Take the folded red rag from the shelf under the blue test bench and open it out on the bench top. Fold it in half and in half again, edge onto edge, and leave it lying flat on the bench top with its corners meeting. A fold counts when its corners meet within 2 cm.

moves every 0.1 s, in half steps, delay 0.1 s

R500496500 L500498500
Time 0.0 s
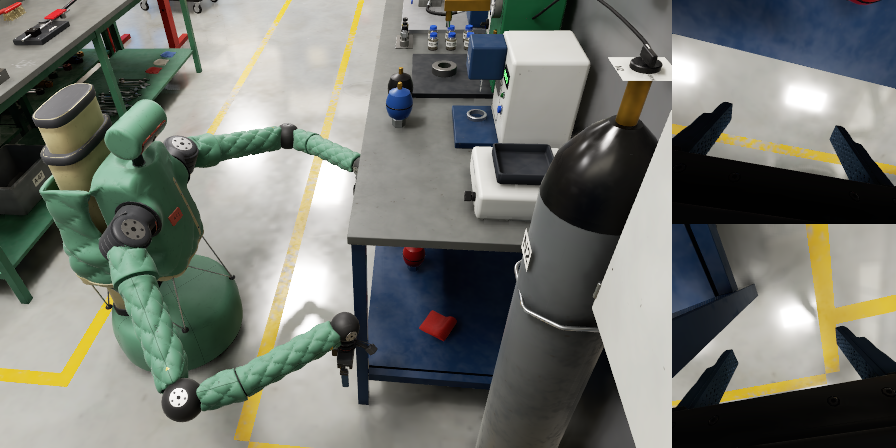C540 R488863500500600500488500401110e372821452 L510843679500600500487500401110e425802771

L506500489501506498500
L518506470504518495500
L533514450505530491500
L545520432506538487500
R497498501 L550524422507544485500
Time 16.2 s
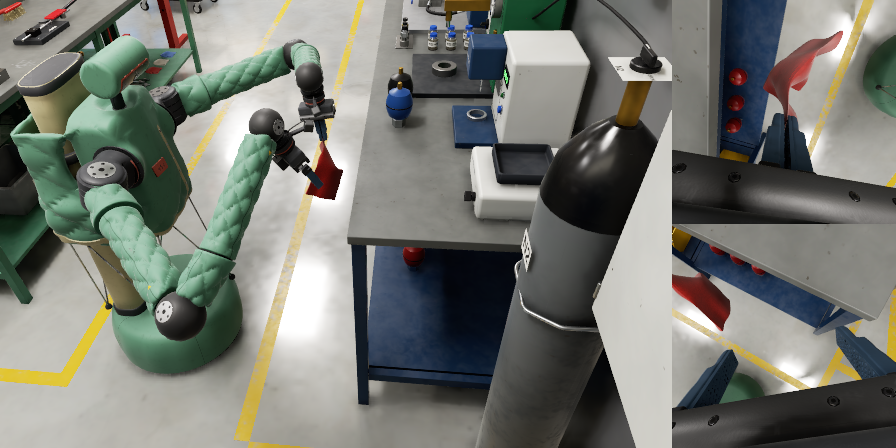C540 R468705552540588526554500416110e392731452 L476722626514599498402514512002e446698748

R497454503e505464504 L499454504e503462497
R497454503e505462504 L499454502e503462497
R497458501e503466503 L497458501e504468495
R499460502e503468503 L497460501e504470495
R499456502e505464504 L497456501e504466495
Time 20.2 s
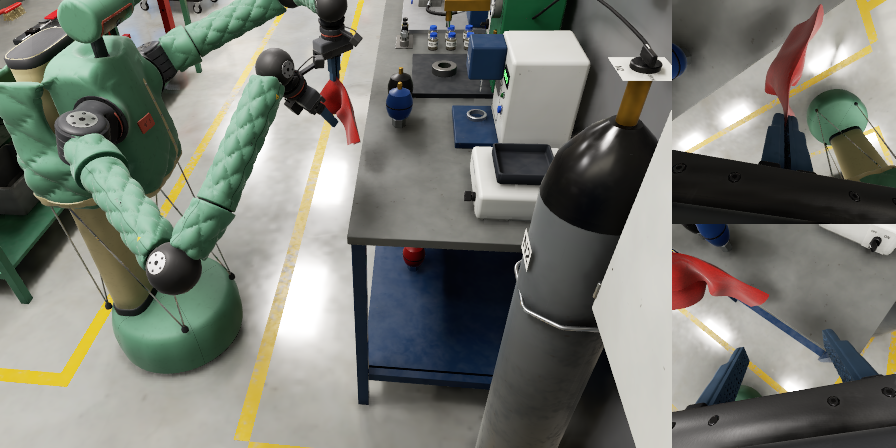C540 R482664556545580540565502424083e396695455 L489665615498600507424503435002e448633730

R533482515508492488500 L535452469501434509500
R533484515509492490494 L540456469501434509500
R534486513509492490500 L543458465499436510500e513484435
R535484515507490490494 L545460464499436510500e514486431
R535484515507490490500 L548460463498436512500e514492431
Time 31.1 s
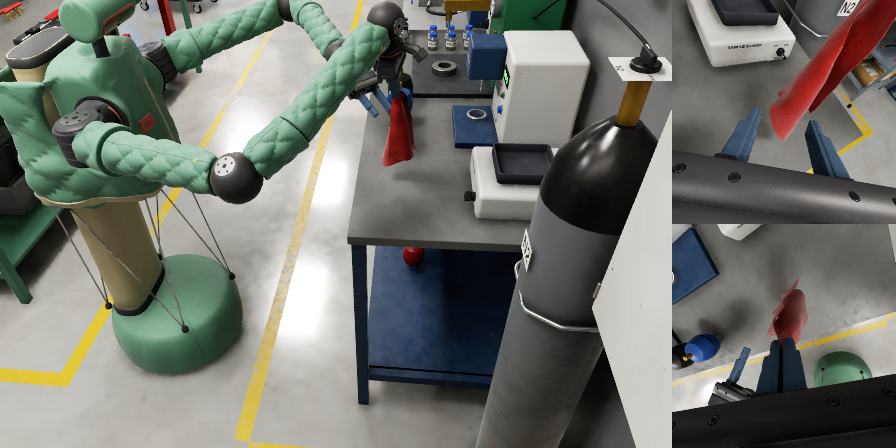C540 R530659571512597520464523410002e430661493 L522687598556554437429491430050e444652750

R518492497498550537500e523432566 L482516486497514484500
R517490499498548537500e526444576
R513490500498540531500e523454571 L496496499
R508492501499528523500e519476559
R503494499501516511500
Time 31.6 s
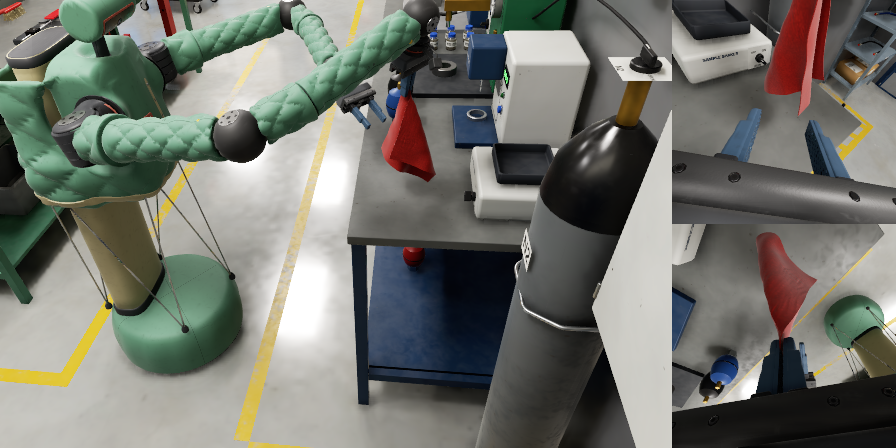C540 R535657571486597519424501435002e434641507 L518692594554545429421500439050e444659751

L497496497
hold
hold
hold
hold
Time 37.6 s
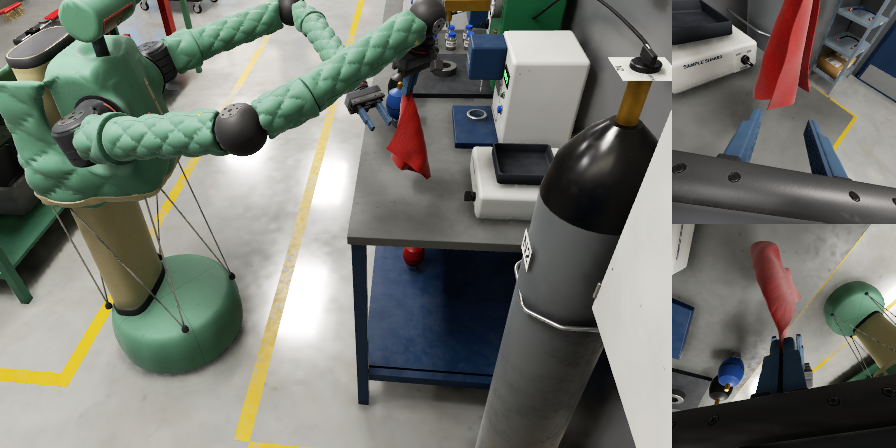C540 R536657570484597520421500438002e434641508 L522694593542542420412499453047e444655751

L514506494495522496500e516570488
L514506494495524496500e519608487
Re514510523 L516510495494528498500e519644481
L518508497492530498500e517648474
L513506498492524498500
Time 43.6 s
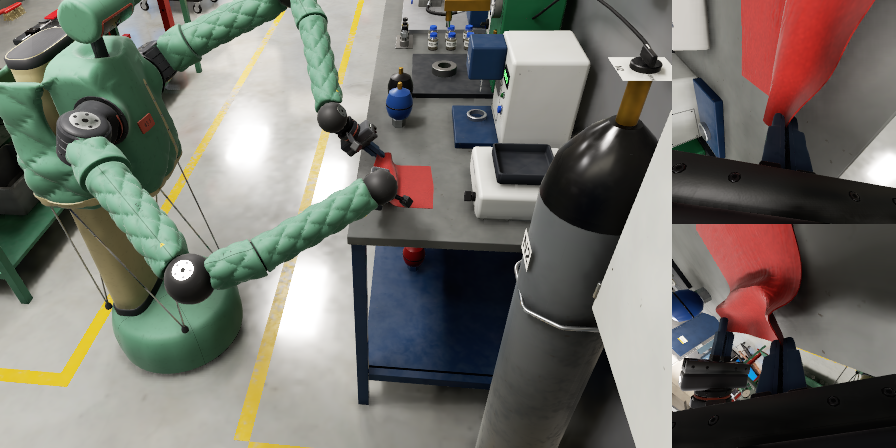C540 R512725555499564577478575438002e400711463 L521726599568572512427567509002e453623699

R465534504485496487500 L467532506499500491500
R480518502492498493500e495500496 L480516502
L492506504
hold
hold
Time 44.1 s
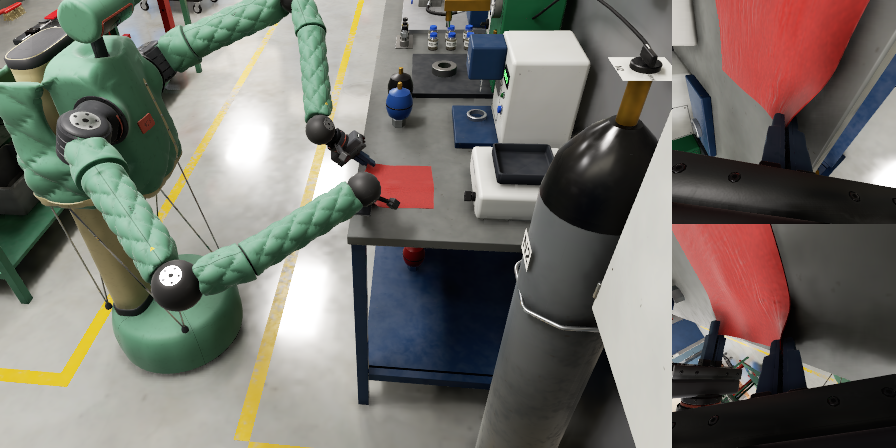C540 R506732555502570571485571431002e394711458 L515732599571569512430571509002e455628700

hold
hold
L499494504
R498494506498500499500 L498494506
L498496506
hold
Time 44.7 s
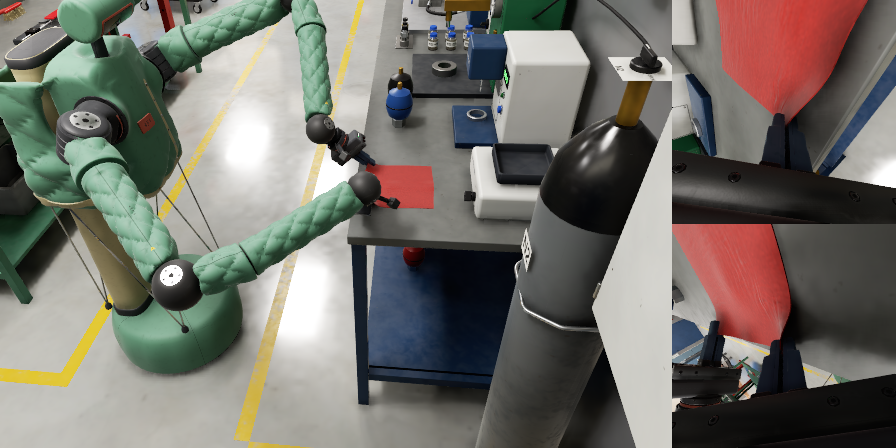C540 R506732556502570571485570431002e394711458 L515732600571569512430571509002e455627700

hold
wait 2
R500492506500500500513 L504492501500500500513
R501488511500500500526 L508488501500500500526
R502486513 L508486501
R501488511 L506488502
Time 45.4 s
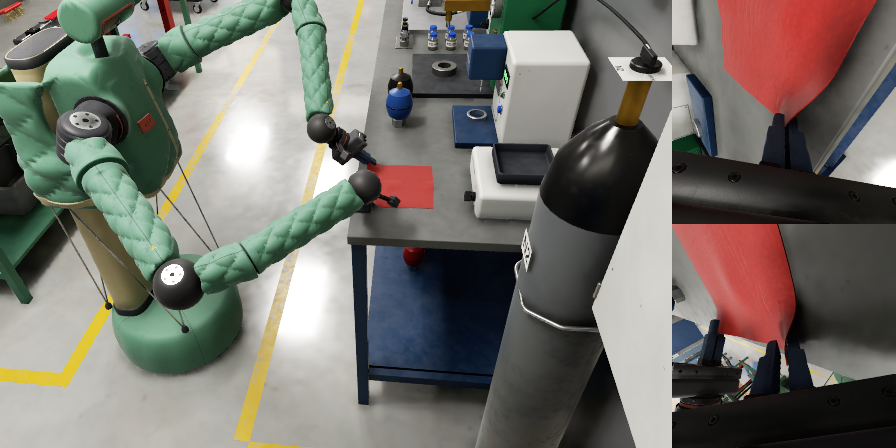C540 R506731557502570571485570431021e395710459 L516731600571569512430571509002e455627700

R499490508 L504490501
R497492501500500500507 L499492502500500500507
R497484489 L491486503
R497474478499500497511 L483474507500500500511e497490497
R490464474496496494500 L476464509
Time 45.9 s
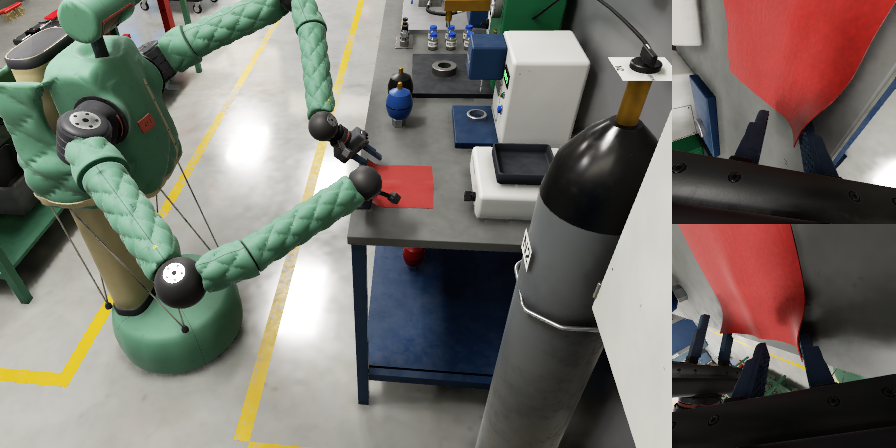C540 R507729557502570571485570431035e395710459 L517729600571569512430570509035e454626701

R484464478489488490503 L472462510498502499503
R485476487475476479500 L479472508496504499500
R491488495463466471503 L487486506496504501503
R494498500459460466500 L492494504496504501500
R494498500459458466500 L493494502496504501500
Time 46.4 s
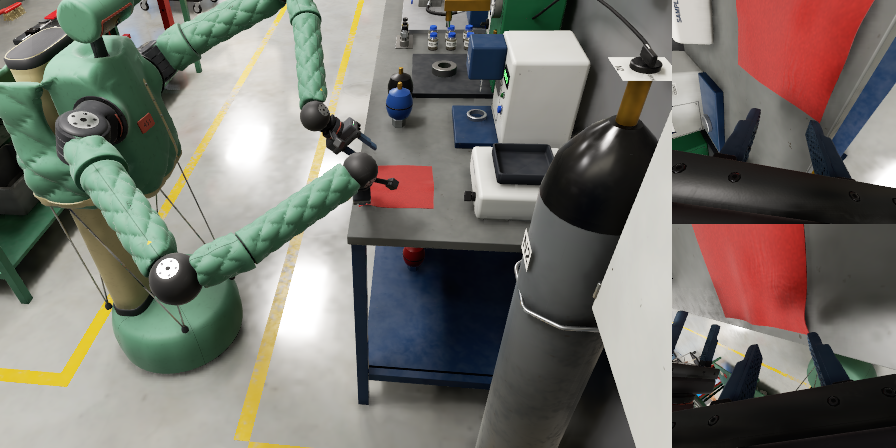C540 R504723552503580559505559420052e395703457 L512722602571569509430571509052e452621705

R492498499459460466500 L492492499496504501500
R492494499459460464505e515468505 L492492499496506501505
R491494501457460463500 L491492501496506501500
R491494503459462466503 L491494503496504501503
R491494508459460466500 L491494501494504500500
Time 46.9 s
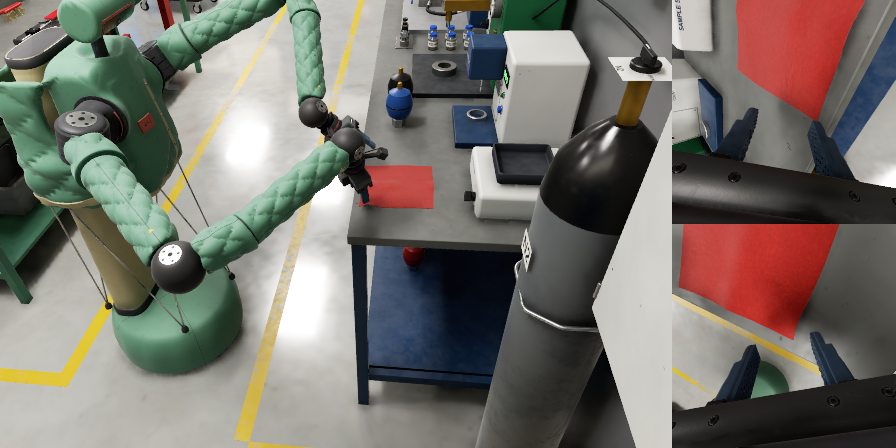C540 R503723551515594529549518415057e398695457 L510721601571570504430571510057e451622709

R494494506457460465503 L491496501494504500503
R494492506457460465500 L491494501496504501500
R493492508459460464503 L491494501496506501503
R493490508461460464500 L491492501496506501500
R493490508459460466503 L489494501496504501503
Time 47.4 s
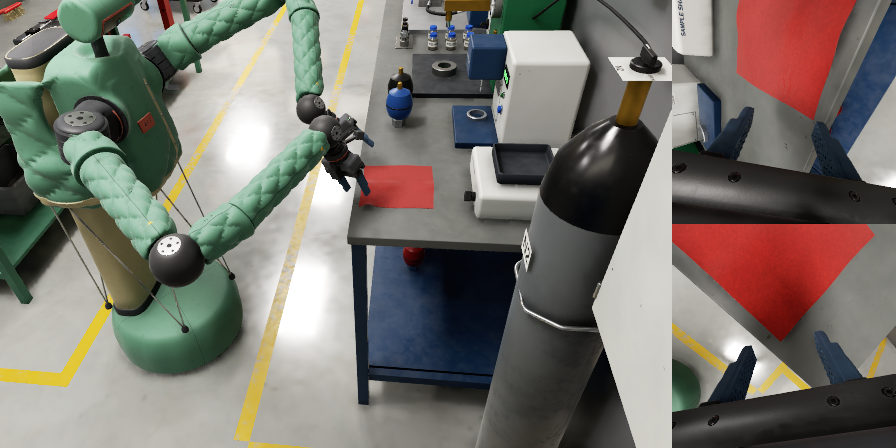C540 R501722552540592503574470440066e398690456 L508721601571571498430571509066e450622713

R495488509457460465500 L489494501496504501500
R494490511459462466500e492490491 L491496501496504501500
R494490511467468471500 L493496502496504501500
R494490511477476480500
R496494505487488489500 L497496501498502499500
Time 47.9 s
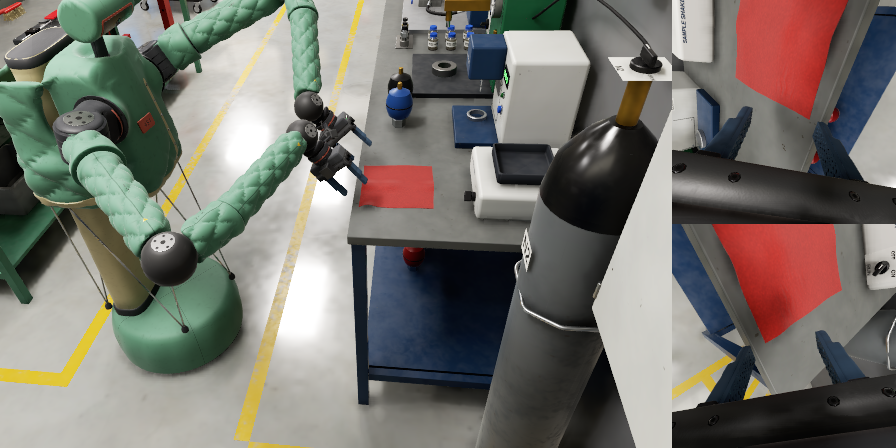C540 R500720555568573492572432486069e395686453 L506720601570571492430571509069e450623717

R499496502 L497496501
R499498502500500500500
hold
R497500501500500500503 L497500501
R499518502 L499518502e511518487
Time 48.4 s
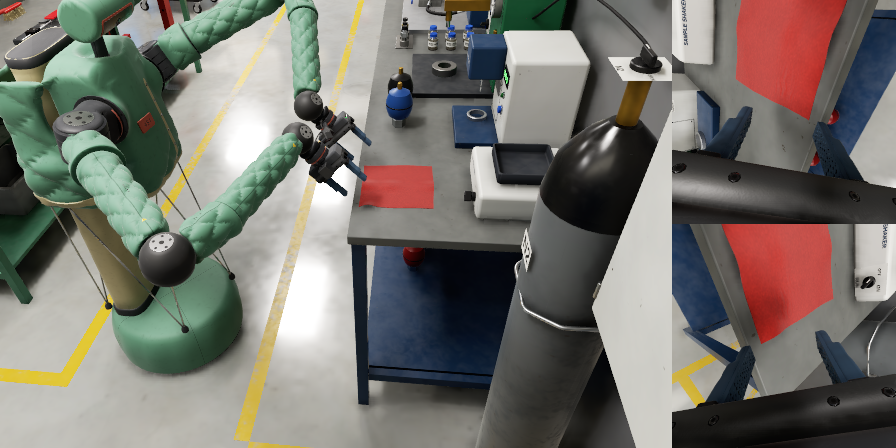C540 R500720555570571491570430491069e395686453 L506720601570571491430571509069e450623717

R501542503 L499542502e517530480
R503566503 L502564501e523548480
R504576506 L504574499498500499500e527560481
R503566505 L502568501e524554485
R499546504501500498500 L499548502
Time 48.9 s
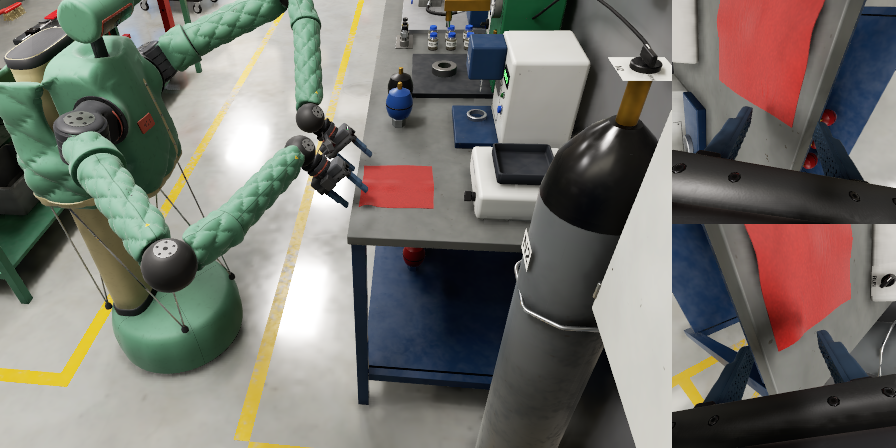C540 R501733555570571491571430491072e395692454 L507732601570571491430571509069e453630715

R497530503 L495530503
R497518503 L496518501
R497508501 L497510501
hold
hold
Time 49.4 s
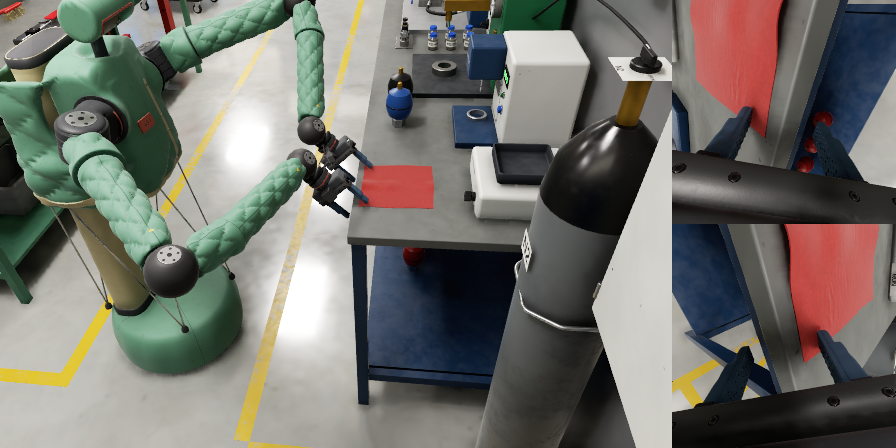C540 R501741555570571491570429491072e394696454 L507741601570570491430571509069e455636713

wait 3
R499498502 L497498501
L497500501
R497498503499500502493 L497500503500498500493
R495494503 L495494503
R493490502500500500481 L491494503501500503488
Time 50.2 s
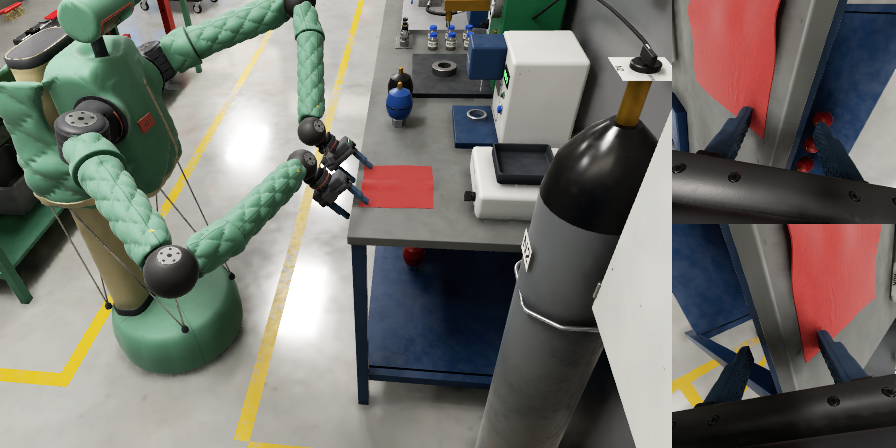C540 R501741555570571491570429491072e394696454 L507741600571570491430571508063e455637713

R491490501 L492492504
R489494501499500502489 L492496506499500502489
R491490501 L490492505
R491494503499500502488 L490496505499500502488
R491490503 L491492503
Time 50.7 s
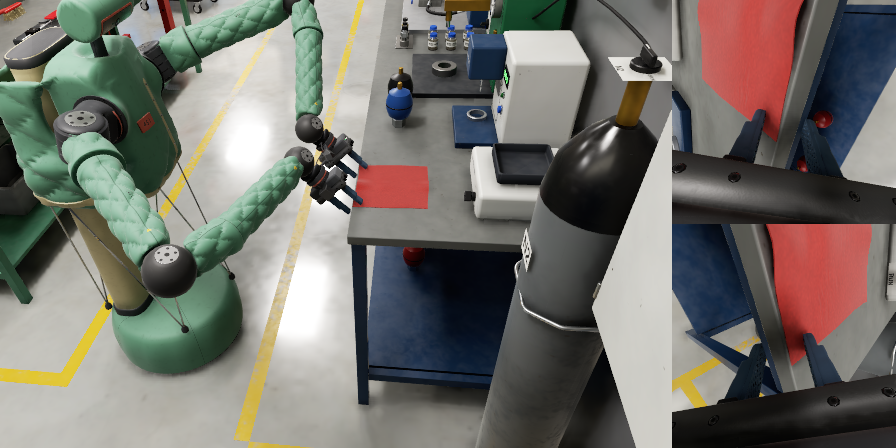C540 R499739555570571491570429491043e394696454 L505739601571570491430571508041e455635714

R489494501499500502487 L490496505501500503489
R489490501 L490492505
R489496501499500502495 L492496506501500503495
R493496502 L494498504
L497502503
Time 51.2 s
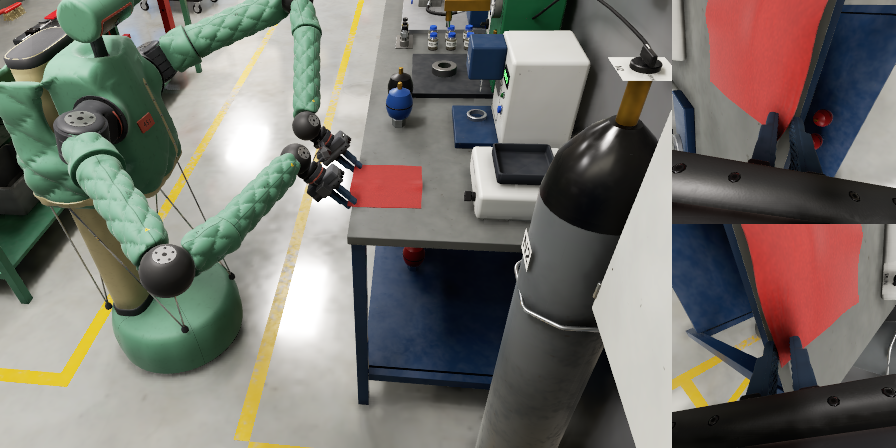C540 R497736555571570491570429491014e393695453 L503737601571570491430571509014e454634715

hold
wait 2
R501490503 L501490503
R504480501499500502493 L503482503499500502493
R502482501500500500493 L503482503500500500493
R499488502500500500486 L499490504500500500490
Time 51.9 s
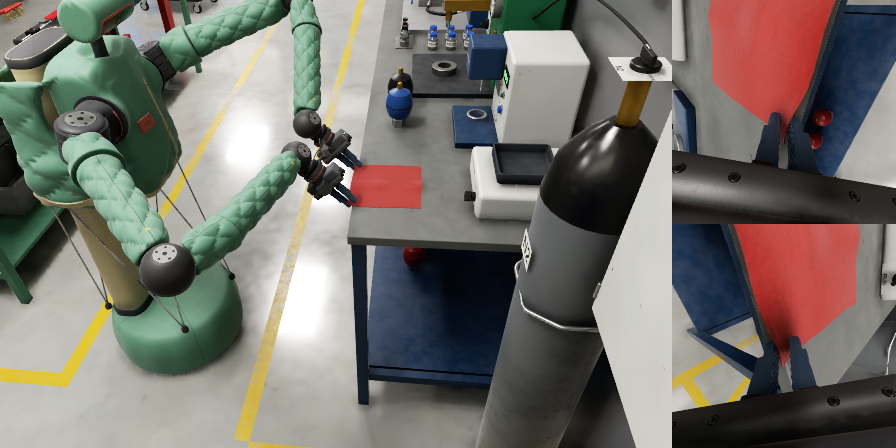C540 R498734555570571491570429491013e393694453 L503735601570571491429570509006e454633715

hold
R499498502 L497500501
hold
R499496502 L499496502
R504484501500500506500 L504484501500500506500
R508464501501500515500 L510464501501500515500
